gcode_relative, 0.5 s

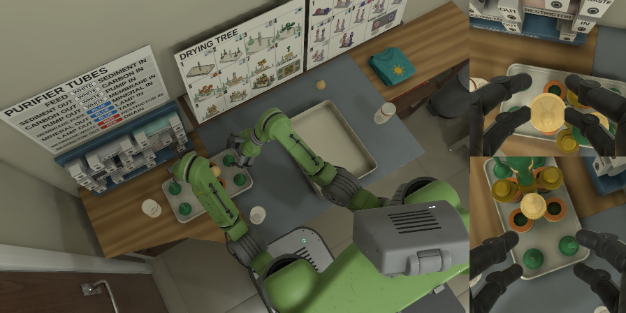R 519 111 239, 15 46 -88, 95 -31 1, 52, tips 18 -34 146, 18 34 146, -18 34 146, -18 -34 146. L 560 290 266, 42 7 -91, 16 -99 0, 30, tips 18 23 147, 18 -23 146, -18 -23 146, -18 23 146. Base. Camera 159 299 1397, 29 -15 -95, -47 -88 -1

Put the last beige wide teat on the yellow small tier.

T1 G91 G1 X3.1 Y-128.7 Z-38.5 A4.2 B-1.2 C-16.9 S52.3
T2 G91 G1 X20.2 Y-48.2 Z-0.1 A0.1 B0.0 C-7.8 S29.9
